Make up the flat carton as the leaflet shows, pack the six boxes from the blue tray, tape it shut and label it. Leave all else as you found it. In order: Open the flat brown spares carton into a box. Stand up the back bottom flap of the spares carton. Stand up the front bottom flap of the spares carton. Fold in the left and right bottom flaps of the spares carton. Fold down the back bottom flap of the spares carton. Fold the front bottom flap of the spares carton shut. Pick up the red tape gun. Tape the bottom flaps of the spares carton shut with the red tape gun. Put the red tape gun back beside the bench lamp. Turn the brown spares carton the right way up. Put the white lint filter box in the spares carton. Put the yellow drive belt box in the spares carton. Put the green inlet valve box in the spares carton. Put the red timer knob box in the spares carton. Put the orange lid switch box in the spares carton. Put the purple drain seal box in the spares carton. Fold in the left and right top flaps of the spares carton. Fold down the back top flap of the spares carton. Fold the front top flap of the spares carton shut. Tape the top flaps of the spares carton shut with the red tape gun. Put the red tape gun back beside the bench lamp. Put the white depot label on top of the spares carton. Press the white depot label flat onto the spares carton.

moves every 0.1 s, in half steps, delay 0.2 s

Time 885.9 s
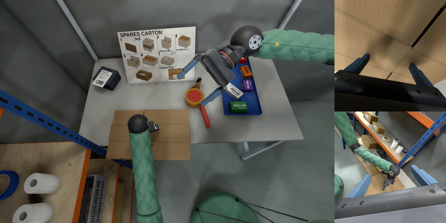C563 R509610321423534447439439550110e675614353 L458708325496598522402501480110e478694194

R460494484434532510500e490556478
R464496491432532511500e491558476
R470500498432530509500
R473506501430530509500
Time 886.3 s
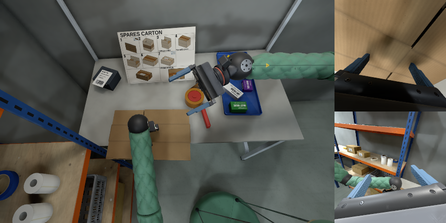C563 R499608317409501460461475588110e673626348 L458708325496597522402501480110e478694194

R479512508431530507500
R484518511429530507500
R491522513431530507500
R496532514435530506500e488560466
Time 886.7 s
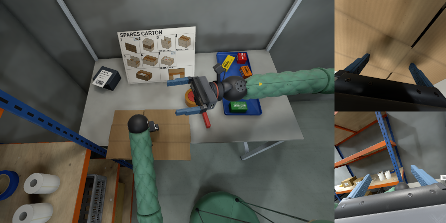C563 R494610319403483483480517596110e672634344 L458708325496597522402501480110e478694194

R500538515437530505500
R506546513437530505500e488554464
R511554509437530503500
R517560508438530503500e490548465
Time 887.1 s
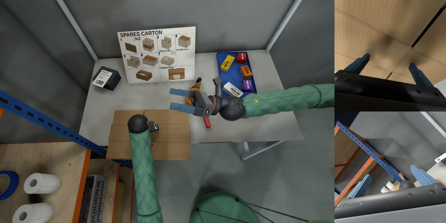C563 R494619323403478514498562579110e670646337 L458708325496597522402501480110e478694194

R522564504442530502500e491544467
R525566499446530501500e491540467
R528570496448530500500e491538467
R531570491452530499500e491536467
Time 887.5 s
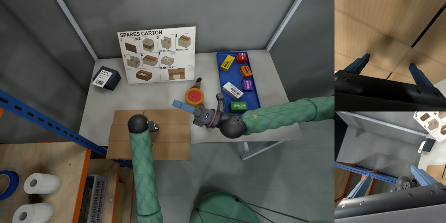C563 R498632326410490543510590542110e669656329 L458708325496597522402501480110e478694194

R531568485454528498500e491534469
R534568482458528497500e491532469
R536566480462528496500e494530471
R535558478465526495500e492526473
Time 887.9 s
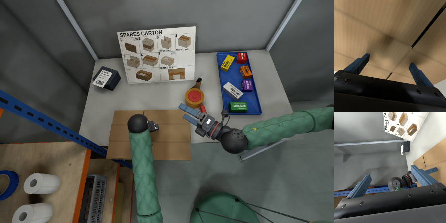C563 R507650324423513563517599500110e668666320 L458708325496597522402501480110e479694195

R535554476468524497500e495524476
R534550474472522495500
R532544474476520494500e494520479
R530540475478518496500e496512485
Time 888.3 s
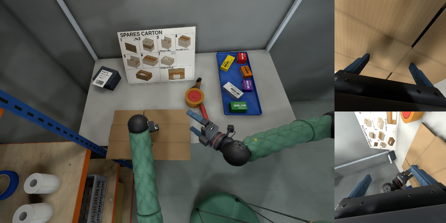C563 R515663320436532570517595473110e668672313 L458708325496597522402501480110e478694195

R526534476480516495500
R525530477482514495500e496512485
R521524478486512496500
R518518483489510497500e496508493
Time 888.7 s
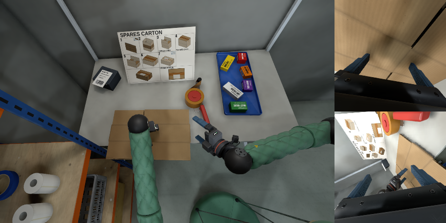C563 R521671315445543571516589458110e668674310 L458708325496597522402501480110e479694195

R513514486493508498500
R507508490495506497500
R504504493
hold
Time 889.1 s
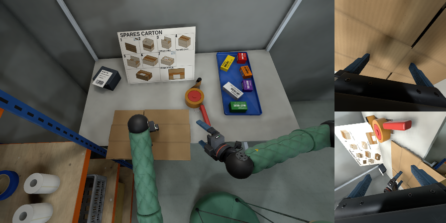C563 R524675312451550572515586451110e668676307 L458708325496598522402501480110e478694195

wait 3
R499496496
R496494495
hold
hold
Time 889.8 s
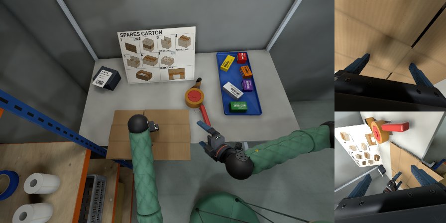C563 R525675312452550571515585450110e668677307 L458708325496598522402501480110e478694195

R499500496500500500460
R493504490502502501460
R486508479507502502460e479512491
R474512468511504503460
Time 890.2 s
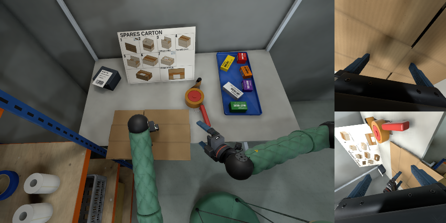C563 R524675312451551571515585450110e667677307 L458708325496598522402501480110e478694195

R466516460516506504460
R462522453518506503470
R462522453516506504500
R464524452516506506500e452528470
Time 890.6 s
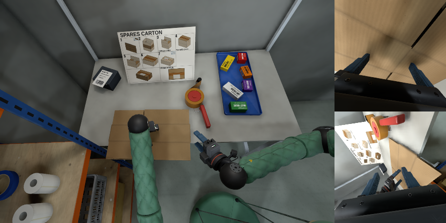C563 R520678306453544576511589456051e661683302 L458708325496598522402501480110e478694195

R467524455518506505500
R465520458518506503500
R462520454516506504500
R462520454516506504500
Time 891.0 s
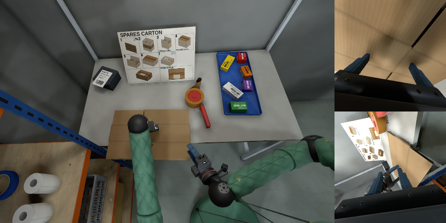C563 R512684296455532583506594468040e651689294 L458708325496597522402501480110e478694195

R462524454516506504500e448518471
R462528461516506504500
R460532468516506504500
R461538478515506502500
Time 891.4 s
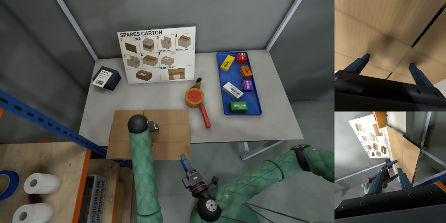C563 R504689286458520589502598479040e640694286 L458708325496597522402501480110e479694195

R461544488512506499500
R462546496512506499500e453504488
R464542498510506499500
R466536499510504499500
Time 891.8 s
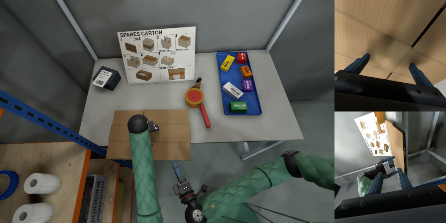C563 R495697281463509592500600490040e630697279 L458708325496597522402501480110e479694195

R470530498508504500500
R479522500506502498500
R487514499504502499500
R496506499
